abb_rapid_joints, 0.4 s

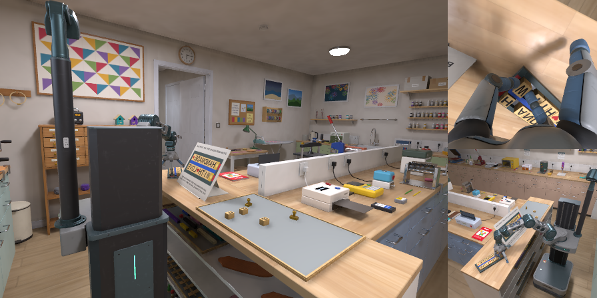R joints 31 16 43 73 5 63 -28, 523 -446 39, -2 -4 -100, 92 -39 0, 21, tips 0 -20 157, 114 0 146, 0 20 157, -114 0 147. Torso joints 575. Base. Camera -937 173 417, 80 -59 -13, -59 -81 3
MoveAbsJ [30.6,15.8,43.1,72.9,5.3,63.1,-28.5], vmax, fine, tool0;
g_MoveTo 20.6;
Set_thumb [0.0,-19.8,157.3];
Set_index [114.3,0.0,145.9];
Set_middle [0.0,19.8,157.4];
Set_ring [-113.7,0.0,146.6];
Set_torso [575.4];
Set_base [0.0,0.0,0.0];

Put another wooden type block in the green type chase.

MoveAbsJ [31.5,16.7,44.0,72.0,0.4,64.1,-25.9], vmax, fine, tool0;
g_MoveTo 5.8;
Set_thumb [0.0,-17.1,156.3];
Set_index [114.2,0.0,146.0];
Set_middle [0.0,15.3,155.5];
Set_ring [-113.6,0.0,146.7];
